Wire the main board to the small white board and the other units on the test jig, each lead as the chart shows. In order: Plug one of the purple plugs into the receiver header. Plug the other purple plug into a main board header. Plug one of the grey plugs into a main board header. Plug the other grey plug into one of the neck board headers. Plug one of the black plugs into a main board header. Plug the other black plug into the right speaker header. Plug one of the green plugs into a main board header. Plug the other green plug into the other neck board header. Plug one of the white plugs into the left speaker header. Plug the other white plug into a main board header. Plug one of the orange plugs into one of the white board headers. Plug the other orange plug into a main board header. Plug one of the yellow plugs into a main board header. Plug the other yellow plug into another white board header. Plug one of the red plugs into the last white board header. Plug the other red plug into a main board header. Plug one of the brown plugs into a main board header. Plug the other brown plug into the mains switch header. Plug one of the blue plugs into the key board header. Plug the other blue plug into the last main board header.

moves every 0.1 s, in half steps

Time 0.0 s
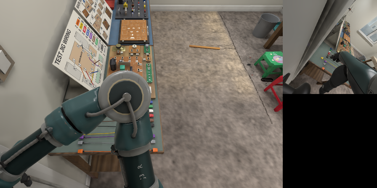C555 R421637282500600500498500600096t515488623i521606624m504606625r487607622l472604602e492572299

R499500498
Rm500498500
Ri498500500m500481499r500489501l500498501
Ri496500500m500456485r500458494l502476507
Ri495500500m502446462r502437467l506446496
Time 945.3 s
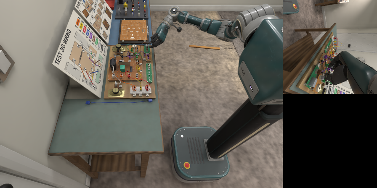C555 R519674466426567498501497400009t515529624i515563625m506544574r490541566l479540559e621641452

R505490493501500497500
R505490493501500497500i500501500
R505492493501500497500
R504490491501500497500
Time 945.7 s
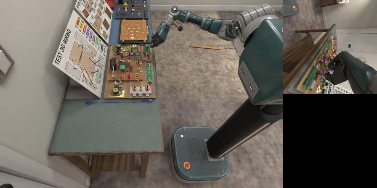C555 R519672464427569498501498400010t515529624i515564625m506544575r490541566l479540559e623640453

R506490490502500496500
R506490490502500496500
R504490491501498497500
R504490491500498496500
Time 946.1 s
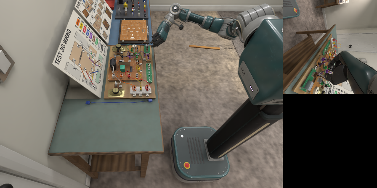C555 R520670463429571498502499400010t515529624i515564625m506544575r490541566l479540559e624638453

R506490490
R506490490502500496500
R504492491501500495500
R503490489
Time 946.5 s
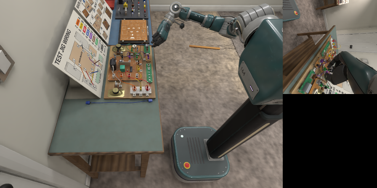C555 R521668461432573499502500400010t515529624i515564625m506544575r490541566l479540559e624637454

R506492490501500497500
R506492490502500496500
R502492492
hold
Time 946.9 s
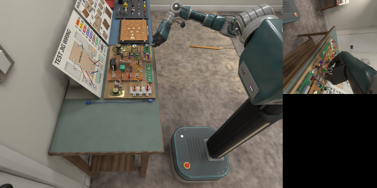C555 R522667459433574499502501400010t515529624i515564625m506544575r490541566l479540559e625636455

hold
hold
R502494499
R502480499e495486499
R501464497e495468499
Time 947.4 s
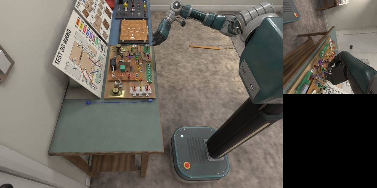C555 R522664460433574499502500400010t515529624i515564625m506544575r490541566l479540559e625635455

R501452497e496456500
R502446496e497454502
R501450497e497454502
R501458497e497456502
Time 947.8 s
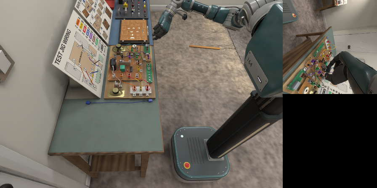C555 R522653459433574499502500400010t515529624i515564625m506544575r490541566l479540559e625625455

R502466499e496460500
R502480499e497472499
hold
R501498497
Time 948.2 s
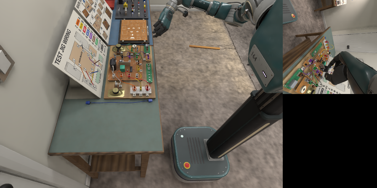C555 R522650460433574499502500400010t515529624i515564625m506544575r490541566l479540559e625619454

hold
hold
hold
B500505500
B500516500
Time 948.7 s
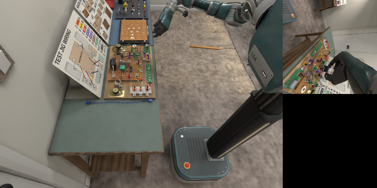C555 R522650459433574499502500400010t515529624i515564625m506544575r490541566l479540559e625619454

B500531500
B500545500
B500554500
B500557499
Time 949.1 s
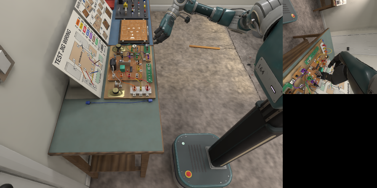C555 R522649441433574499502501400010t515529624i515564625m506544575r490541566l479540559e626619436

R501500502499500498500 B500554499
B500546500
R500502504 B500533500
B500518500
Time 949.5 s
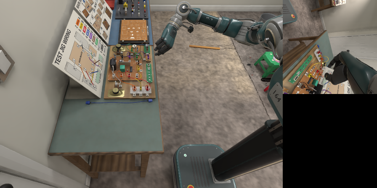C555 R523649422433575499502500400010t515529624i515564625m506544575r490541566l479540559e625619416

hold
hold
hold
hold
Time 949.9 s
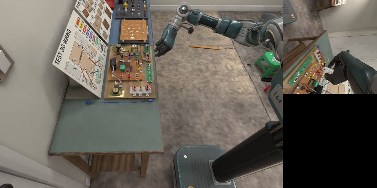C555 R523650421434575499502500400010t515529624i515564625m506544575r490541566l479540559e625619415

hold
hold
hold
hold
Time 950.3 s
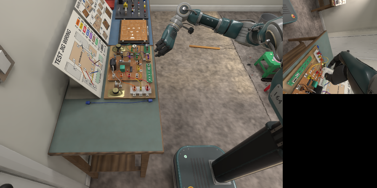C555 R523650420434575499502500400010t515529624i515564625m506544575r490541566l479540559e626619415

hold
hold
R500498493501500497500
R502498487500500493500
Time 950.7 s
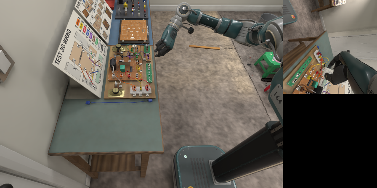C555 R523650419435576499502500400010t515529624i515564625m506544575r490541566l479540559e626618415

R503500482500500488500
R503502477501500486500
R502502471501500481500
R501500465501500478500t500499500i500501500
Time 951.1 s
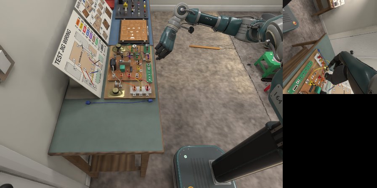C555 R524650414445583499502500400010t515529624i515564625m506544575r490541566l479540559e624615417

R500502461501500474500
R500504456499500470500
R502504455499500470500
R502502455501500469500
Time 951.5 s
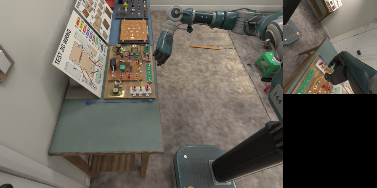C555 R524652405464593500502500400011t515529624i516565625m506544575r490541566l479540559e619609423

R501504453501500469500
R499504454501500469500
R497508455499500470500
R495510455499500470500
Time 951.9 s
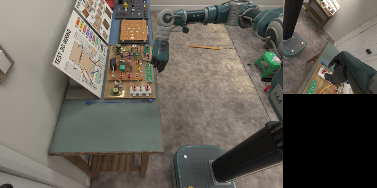C555 R524654395487599500502500400011t515529624i516565625m506544575r490541566l479540559e608601428

R495514455501500469500
R493516456501500469500
R491518452499500470500
R487518450499500470500
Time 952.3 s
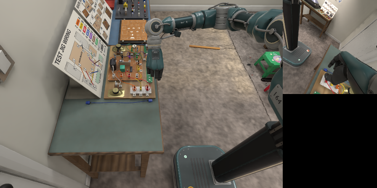C555 R523658386511599500502500400011t515529624i516565625m506544575r490541566l479540559e595604426

R485520451501500469500
R483522450501500469500
R482526453502500471500
R482530457500500472500
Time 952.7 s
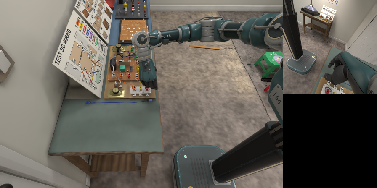C555 R520663376533594501502500400011t515529624i516565625m506544575r490541566l479540559e580614417

R480534461501500474500
R477538467500500477500
R474540471501500478500
R474544478501500481500e442508455
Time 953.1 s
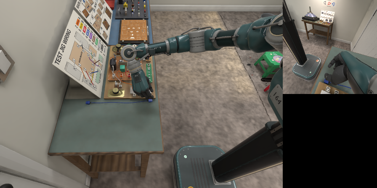C555 R515672369550586501502500400011t515529624i516565625m506544575r490541566l479540559e567621406

R475544484501500486500
R475540489502500487500
R481534490501500490500
R484528493500500493500
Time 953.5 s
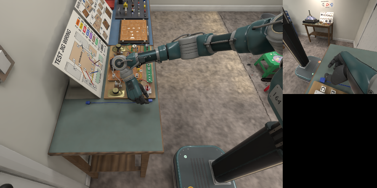C555 R510680367559581501501500400011t515529624i516565625m506544575r490541566l479540559e557622396

R488522495
R492514498501500497500
R497506499
hold
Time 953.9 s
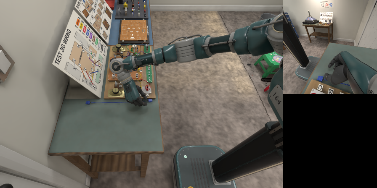C555 R508683367560580501501500400011t515529624i516565625m506544575r490541566l479540559e552622392

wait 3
R503498498
hold
hold
R503498498
hold
hold
R503502498
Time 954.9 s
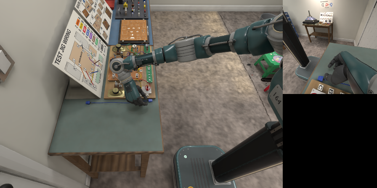C555 R508683367560580501501500400011t515529624i516565625m506544575r490541566l479540559e552622392

R503506498
R503508498
R503508498
R503508498
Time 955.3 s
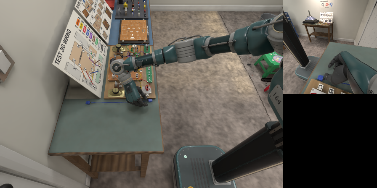C555 R508685367560580501501500400011t515529624i516565625m506544575r490541566l479540559e552622391

R503508498
R503508498
R503508498501500502500
R503510498
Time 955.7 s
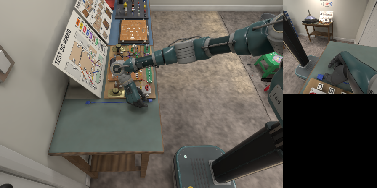C555 R508687367560580501501500400011t515529624i516565625m506544575r490541566l479540559e552622390

R503510498
R503508498
R505508497
R506508499
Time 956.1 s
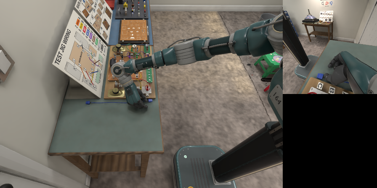C555 R509689367560580501501500400011t515529624i516565625m506544575r490541566l479540559e552623389

R508506498
R510502497
R511500498
R513500499
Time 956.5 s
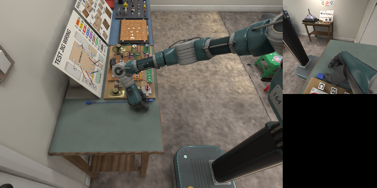C555 R510690367560580501501500400011t515529624i516565625m506544575r490541566l479540559e553623390

R513500499t500499500
R513500499
R513498499
R503498498
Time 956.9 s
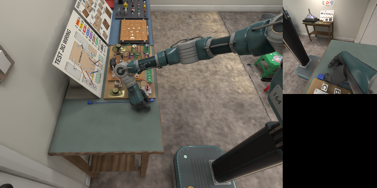C555 R512690367560580501501500400011t515528624i516565625m506544575r490541566l479540559e555624392

hold
R498498497t500499500
hold
hold
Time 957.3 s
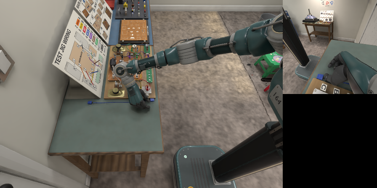C555 R512690367560580501501500400012t515528624i516565625m506544575r490541566l479540559e555624392

hold
Rt500501500
R504500500
R507500500500498500500
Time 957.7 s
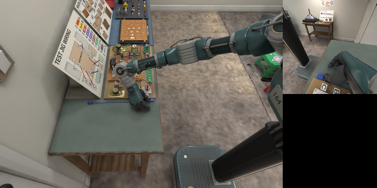C555 R512690367560580501501500400011t515529624i516565625m506544575r490541566l479540559e555624392

R510500501
R510500501
R511500498t500499500
R512500497
